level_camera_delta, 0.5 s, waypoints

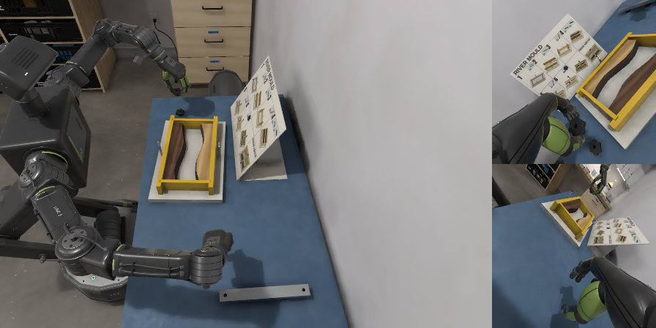R -47 844 363, 17 99 1, -8 0 100, 49, tips 15 15 125, 24 79 126, 7 79 125, -10 40 66, -21 40 59. L -246 788 1029, 0 100 0, -97 0 24, 30, tips 15 -25 124, 24 -69 126, 6 -70 125, -10 -42 56, -22 -42 51. Base. Camera 946, 3 77 64, 100 -4 0

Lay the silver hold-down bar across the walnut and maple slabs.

R498499501500500500499t500500500i500500500m500500500r500500500l500500499 L498500501500500500485t502483495i499509498m499508497r499500501l500500500 B542460500
